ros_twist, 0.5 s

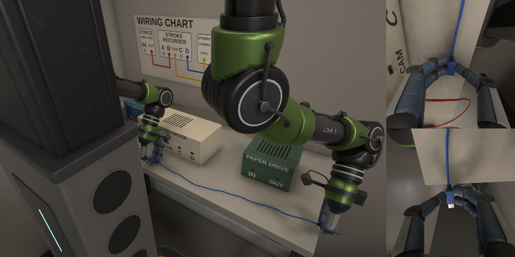R 253 -394 45, 0 0 -100, 100 5 0, 10, tips 0 -15 144, 12 12 146, -12 12 146. L 227 180 16, 0 0 -100, -100 -5 0, 10, tips 0 15 144, 12 -12 146, -12 -12 145. Base. Camera -239 -347 561, 69 50 -52, 58 -82 -2

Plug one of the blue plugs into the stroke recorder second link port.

right_twist: {linear: {x: 0.015, y: 0.079, z: 0.009}, angular: {x: 0.03, y: 0.01, z: 0.65}}
right_gripper: {position: 0.000}
right_thumb: {thumb_x: 0.000, thumb_y: 0.000, thumb_z: 0.000}
right_index: {index_x: 0.000, index_y: 0.000, index_z: 0.000}
right_middle: {middle_x: 0.000, middle_y: 0.000, middle_z: 0.000}
left_twist: {linear: {x: 0.010, y: -0.041, z: 0.041}, angular: {x: -0.03, y: 0.00, z: -0.69}}
left_gripper: {position: 0.000}
left_thumb: {thumb_x: 0.000, thumb_y: 0.000, thumb_z: 0.000}
left_index: {index_x: 0.000, index_y: 0.000, index_z: 0.000}
left_middle: {middle_x: 0.000, middle_y: 0.000, middle_z: 0.000}
cmd_vel: {linear: {x: 0.000, y: 0.000}, angular: {z: 0.000}}
